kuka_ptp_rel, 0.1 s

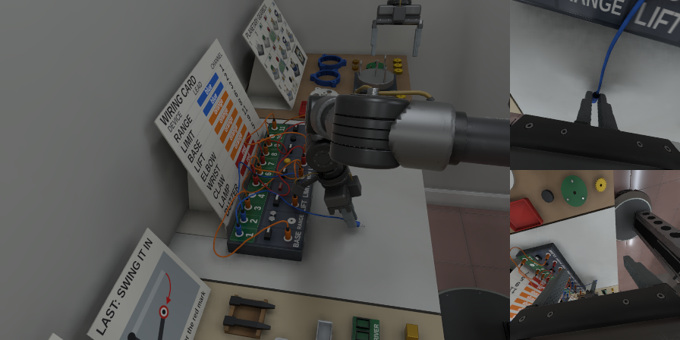R joints 143 75 -130 122 -74 34 51, 381 -392 244, 0 42 -91, -100 0 0, 100. L joints 94 4 -118 86 -66 26 -8, 458 68 35, -34 0 -94, 1 -100 0, 12. Torso joints 711. Base. Camera 469 762 739, 23 -75 -63, -97 -23 -8

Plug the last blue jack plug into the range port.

R: PTP_REL {A1 0.03, A2 -0.08, A3 0.02, A4 -0.16, A5 -0.06, A6 0.13, A7 -0.08}
L: PTP_REL {A1 2.38, A2 0.40, A3 -0.07, A4 3.14, A5 0.85, A6 -2.13, A7 1.24}
L: GRIP(0.5)
SET_torso({t1 -1.0})
